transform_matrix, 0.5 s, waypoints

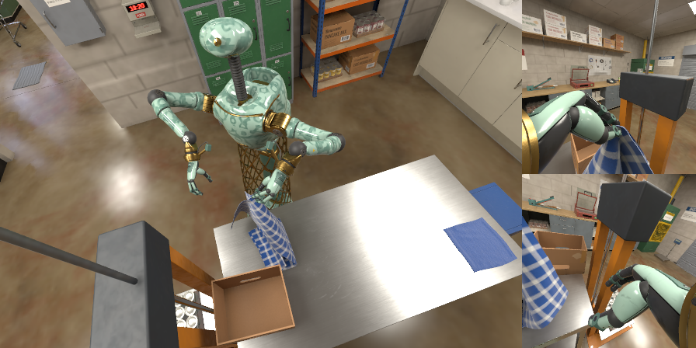R 415 -1 278, 3 48 -87, 100 -3 1, 54, tips 13 6 105, 18 73 106, 3 73 105. L 432 265 423, 51 -61 -60, -85 -48 -24, 0, tips 13 -29 105, 18 -39 104, 3 -41 105. Camera 722 527 1122, -44 -34 -83, -46 88 -11
right matrix: 0.018 1.000 0.026 0.415 0.875 -0.028 0.484 -0.001 0.484 0.014 -0.875 0.278; gripper: 0.054; thumb: 0.013 0.006 0.105; index: 0.018 0.073 0.106; middle: 0.003 0.073 0.105
left matrix: 0.136 -0.846 0.515 0.432 -0.630 -0.475 -0.614 0.265 0.765 -0.240 -0.598 0.423; gripper: 0.000; thumb: 0.013 -0.029 0.105; index: 0.018 -0.039 0.104; middle: 0.003 -0.041 0.105

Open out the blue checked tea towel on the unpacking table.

right matrix: 0.024 0.999 0.037 0.431 0.791 -0.042 0.610 -0.001 0.611 0.015 -0.791 0.262; gripper: 0.055
left matrix: -0.178 -0.792 0.584 0.428 -0.519 -0.428 -0.740 0.258 0.836 -0.434 -0.335 0.510; thumb: 0.015 -0.050 0.096; index: 0.016 -0.025 0.097; middle: 0.004 -0.035 0.101
